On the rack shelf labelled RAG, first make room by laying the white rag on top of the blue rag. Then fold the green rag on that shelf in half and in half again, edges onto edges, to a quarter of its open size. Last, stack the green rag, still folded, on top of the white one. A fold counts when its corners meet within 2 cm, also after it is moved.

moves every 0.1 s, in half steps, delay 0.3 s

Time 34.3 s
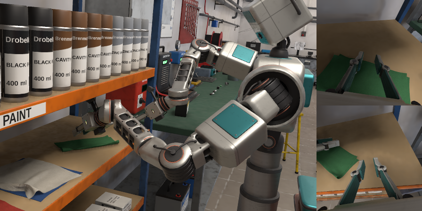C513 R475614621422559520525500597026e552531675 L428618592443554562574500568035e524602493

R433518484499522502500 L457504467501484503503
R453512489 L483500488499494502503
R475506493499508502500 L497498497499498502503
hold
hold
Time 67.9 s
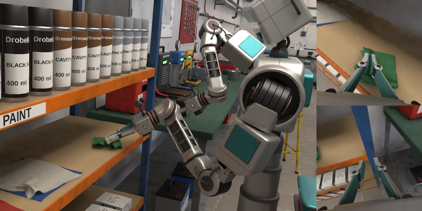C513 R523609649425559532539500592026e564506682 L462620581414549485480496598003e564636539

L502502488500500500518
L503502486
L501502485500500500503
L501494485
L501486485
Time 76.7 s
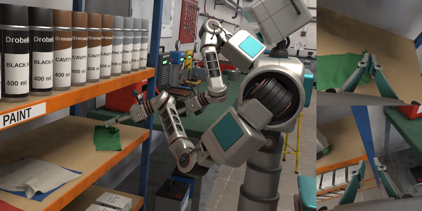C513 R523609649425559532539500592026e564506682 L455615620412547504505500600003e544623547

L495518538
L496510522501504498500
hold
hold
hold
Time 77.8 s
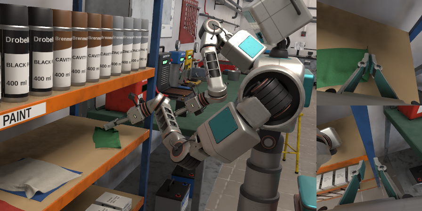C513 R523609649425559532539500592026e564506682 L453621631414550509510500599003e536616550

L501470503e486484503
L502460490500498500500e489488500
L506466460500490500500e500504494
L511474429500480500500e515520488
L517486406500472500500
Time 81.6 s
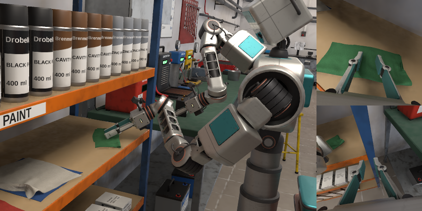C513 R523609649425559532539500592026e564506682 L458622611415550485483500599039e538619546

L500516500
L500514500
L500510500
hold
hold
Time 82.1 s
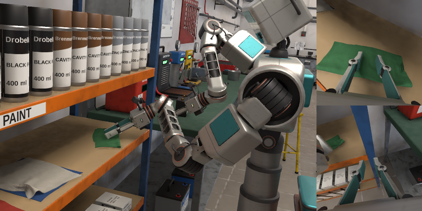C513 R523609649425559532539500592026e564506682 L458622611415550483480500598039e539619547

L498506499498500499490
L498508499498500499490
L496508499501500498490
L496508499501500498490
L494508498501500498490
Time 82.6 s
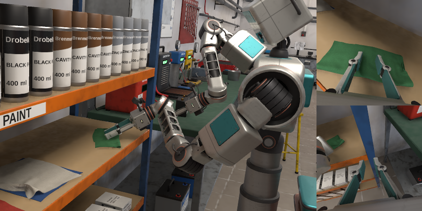C513 R523609649425559532539500592026e564506682 L458623611415549482480500598038e539619547

L494508498501500498490
L496508499501500498490
L498508499499500497490
L498508499499500497494
L498508499499502497495
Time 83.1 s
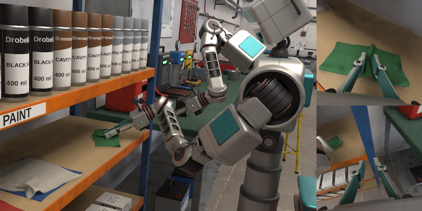C513 R523609649425559532539500592026e564506682 L457623611415550482480499598012e539619547

hold
hold
L498508499500500500500
L498508499500500500490
hold
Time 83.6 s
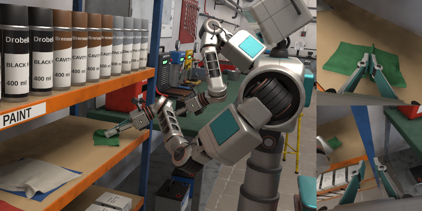C513 R523609649425559532539500592026e564506682 L457623611415550483480500598004e538619547

hold
L501492498
L500474500499500504500
L500450500497502514500
L501428504495506526500
L502418507493510536500
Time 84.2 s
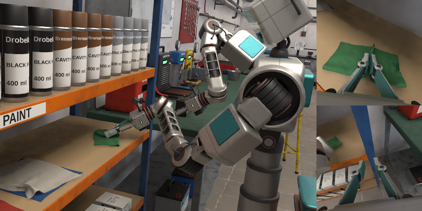C513 R523609649425559532539500592026e564506682 L457623611415549483480500598003e538619547

L500414511494514540500
L498416510495518543500
L498420510497520544500
L497426508497522544500
L496434505498522542500
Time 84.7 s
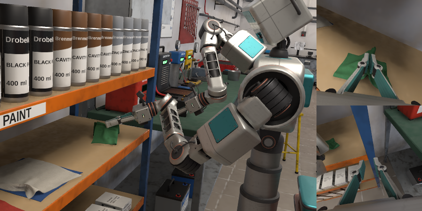C513 R523609649425559532539500592026e564506682 L457610612407534486485500599003e535617544

L493452495501524532500
L491470484503524520500
L493486485505518510500
L495494490
hold
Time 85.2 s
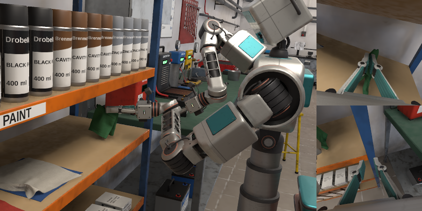C513 R523609649425559532539500592026e564506682 L457596613400506499499499600003e528613532

hold
hold
hold
hold
hold
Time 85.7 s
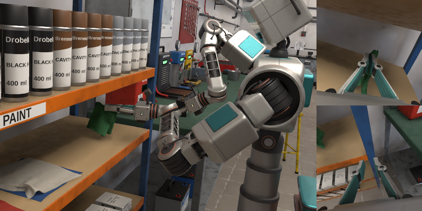C513 R523609649425559532539500592026e564506682 L456594611400502507507498600003e525611524

hold
hold
hold
hold
hold
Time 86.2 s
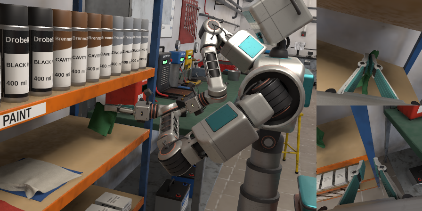C513 R523609649425559532539500592026e564506682 L456594611400502507507497600003e525611524

hold
hold
hold
L490508475500504494500
L481518448500506487500e491488437
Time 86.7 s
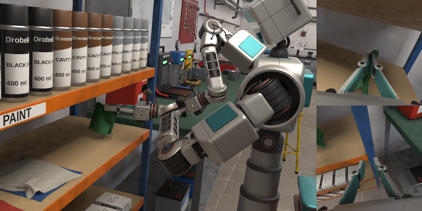C513 R523609649425559532539500592026e564506682 L456594611400502507507497600003e525611524

L470524419504508482500e492484406
L465526404508508477500e495480390
L463528397515508476500e501478379
L462530395523510472500
L462536399526510469500
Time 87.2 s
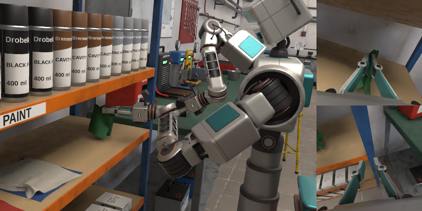C513 R523609649425559532539500592026e564506682 L453596605401507509509496600003e524609516

L464540406528510465500
L471546417527510461500
L474550425525510460500
L479554429526512458500
L482556434525514460500
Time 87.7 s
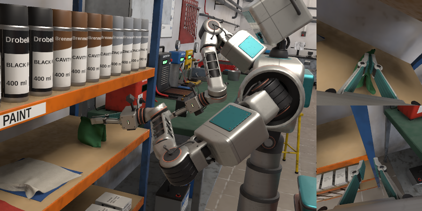C513 R523609649425559532539500592026e564506682 L446603584405524518514480597003e526604492

L485558437527514461500
L486556438526514465500
L488546438520512473500
L490532441512508483500
L494518457
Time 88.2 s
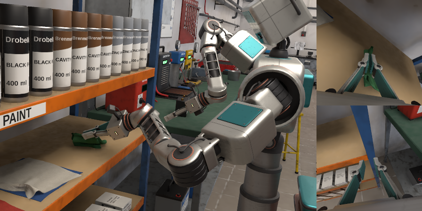C513 R523609649425559532539500592026e564506682 L441614570416544532513459591003e530595473

hold
hold
L499502497
hold
hold
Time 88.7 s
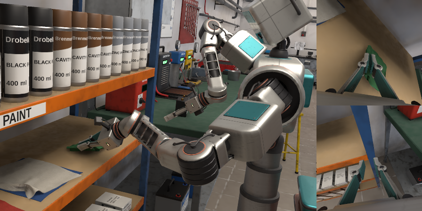C513 R523609649425559532539500592026e564506682 L440620560424551540512450586003e535588463

L505490510495500502500
L512476519490498505500
L524460532483496511500
L538448542479494518500
L549438546473492522500
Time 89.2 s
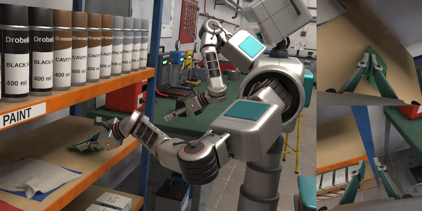C513 R523609649425559532539500592026e564506682 L440620560424551540512451586003e535588463

L559432549470492525500
L564428553466492524500
L569428557463494519500
L569428561461496514500
L566430564460498505500
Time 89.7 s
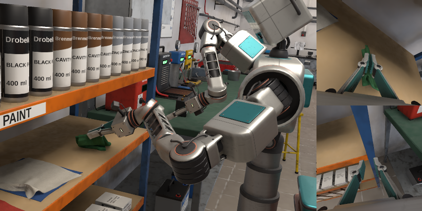C513 R523609649425559532539500592026e564506682 L449609569416547528514468594003e530591470

L557434565463500497500
L545440563469502493500
L530458547479502494500
L516478527
hold
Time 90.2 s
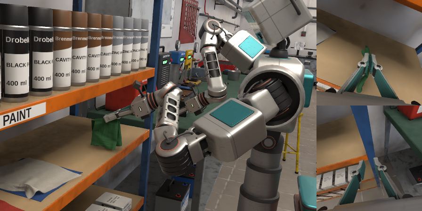C513 R523609649425559532539500592026e564506682 L461595581413547515513493599003e521596490

hold
hold
hold
hold
hold
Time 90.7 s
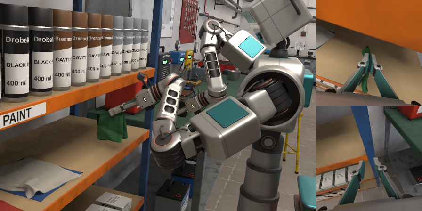C513 R523609649425559532539500592026e564506682 L464591586414550512514500599003e517596502

hold
hold
hold
hold
hold
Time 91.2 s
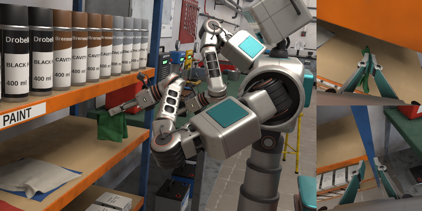C513 R523609649425559532539500592026e564506682 L464591586414550512514500599003e517596502

hold
hold
hold
hold
hold
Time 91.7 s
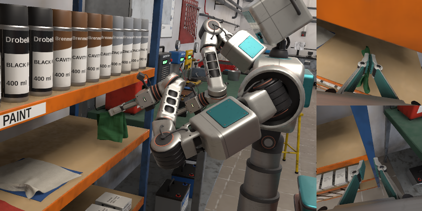C513 R523609649425559532539500592026e564506682 L464591586414550512514500599003e517596502

hold
hold
hold
hold
hold
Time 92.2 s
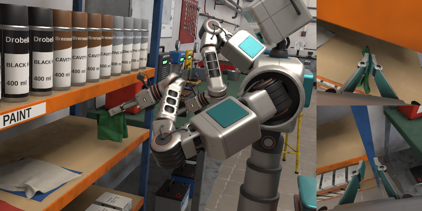C513 R523609649425559532539500592026e564506682 L464591586414550512514500599003e517596502

hold
hold
hold
hold
R467500473500492500500 L502502507511504498500
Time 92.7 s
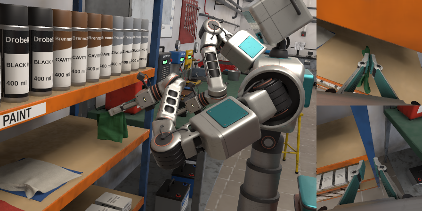C513 R523609649425559532539500592026e564506682 L464591586414550512514500599003e517596502

R436500447500482500500 L505504515525510494500
R410500425499476502500 L505504521536514494500
R403498416501472503500e483520481 L506504524541518494500
R409498410501472503500e481520476 L508504524543518494500
R418500404501470503500e481520472 L510502525543520494500
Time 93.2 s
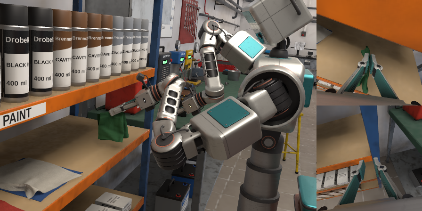C513 R518609645424559528534500594026e564507682 L464592587415550518516492598003e517596500

R431502396499470502500e480522467 L510502525543520494500
R442502390499468504500e481520463 L510502525543520494500
R452502387499468504500e482520457 L508502524543518494500
R457504384499468504500e482522457 L508502524543518494500
R459504383499468502500e482526457 L508502524543518494500
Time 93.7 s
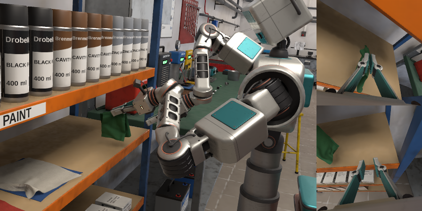C513 R501609626419558513516499599026e560511677 L466593592421545542527464589003e522596488

R462504388499470502500e483528466 L509502522540518495500
R472502420499478502500e488520474 L507500515531514496500
hold
hold
L501500503
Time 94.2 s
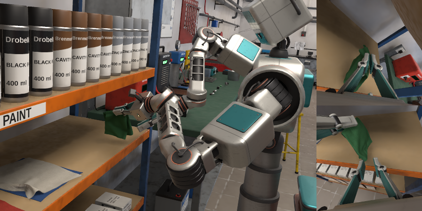C513 R492610603417556496495499600026e556516668 L467593597429533562535440572003e529600479

L500502500500500500500
L500502500
hold
hold
R500500500
hold
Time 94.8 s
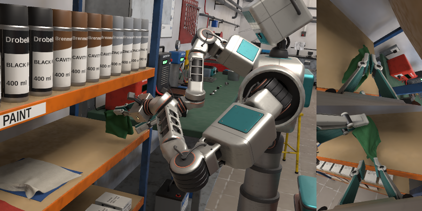C513 R491610600417556493491500600026e555518666 L468593597431530565536436568003e531601477

hold
hold
R491510512500508500500
R481520523500514500500
R469524527
R460518524500508500500
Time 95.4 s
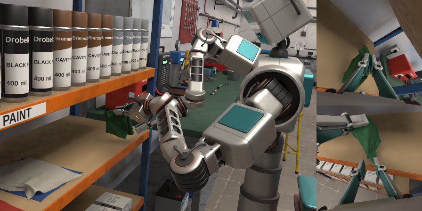C513 R491610600417556493491500600026e555518666 L468593597431530565536436568003e531601477

R454512522
R453508519
R465506513
hold
R493500502500500500500
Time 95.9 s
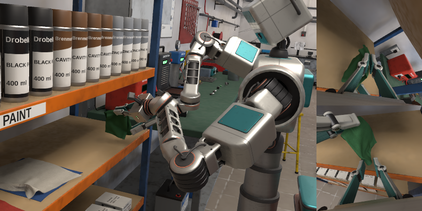C513 R485614604417556498498500600026e554521667 L468593597431530565536436568003e531601477

hold
hold
hold
hold
R515502493500504500500e501492481
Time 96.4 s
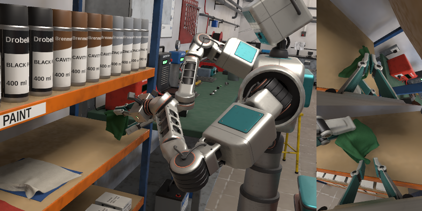C513 R481614605417556498498500600026e553523668 L468593597431530565536436568003e531601477

R530504488500508500500
R537508481500508500500
R532510482500508500500e496508477
R517512483
R502514488
R485510495 L500498500
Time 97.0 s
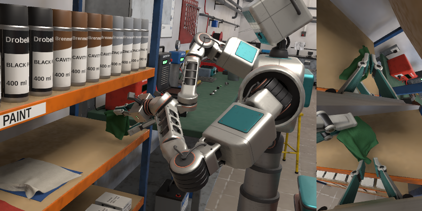C513 R484615604417556501501500600026e553522665 L468593597431530565536436568003e531601477

R474506501
R468504507
R464502510
R473500509
hold
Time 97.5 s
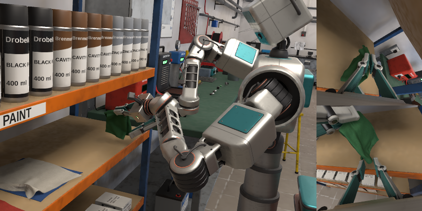C513 R484617602417556503503500600026e552526663 L468593597431530565536436568003e531601477

R495500502
hold
hold
hold
hold
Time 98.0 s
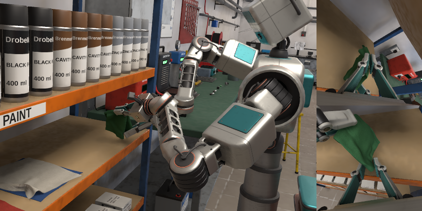C513 R480617603417556503503500600026e552527664 L468593597431530565536436568003e531601477

hold
hold
hold
R499494496500500500494
R498490493500500500490
